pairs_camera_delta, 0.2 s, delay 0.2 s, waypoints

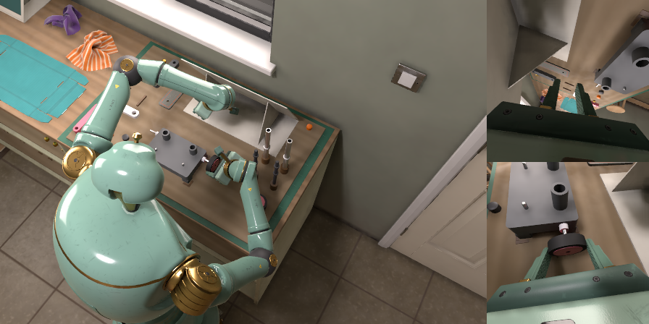R -103 11 1589, -52 -10 85, 51 -83 22, 67. L -153 -200 1548, -40 0 92, -51 83 -22, 30. Base. Camera 2248, 0 -48 -88

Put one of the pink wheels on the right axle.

R: position x=-16 y=-9 z=+5 rotation rx=+0.0 ry=-0.6 rz=-0.1 grip=-10 | L: position x=+0 y=+0 z=+0 rotation rx=-0.2 ry=-0.4 rz=+0.1 | base forward=+0 left=+0 turn_left=+0.0
